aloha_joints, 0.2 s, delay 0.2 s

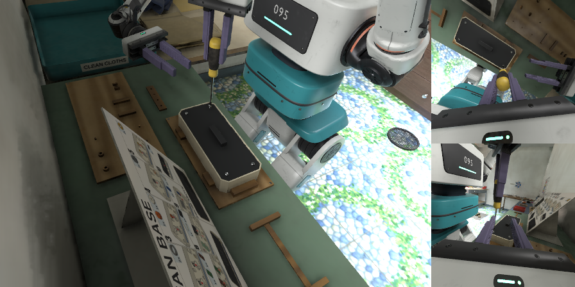R joints 73 69 -93 103 -8 69 73, 352 -123 145, -25 97 -7, 97 25 0, 44. L joints 143 5 -108 102 142 -74 115, 300 -38 212, -1 0 -100, 57 -82 0, 29. Torso joints 278. Base. Camera 672 467 583, -42 -52 -74, -83 55 9
[2.500, 0.086, -1.877, 1.779, 2.487, -1.288, 2.003, 0.22, 1.277, 1.204, -1.630, 1.797, -0.142, 1.197, 1.278, 0.35, 0.278, 0.000, 0.000, 0.000]

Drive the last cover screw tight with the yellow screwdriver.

[2.492, 0.081, -1.882, 1.782, 2.480, -1.278, 2.006, 0.00, 1.278, 1.203, -1.630, 1.796, -0.141, 1.198, 1.278, 0.34, 0.277, 0.000, 0.000, 0.000]
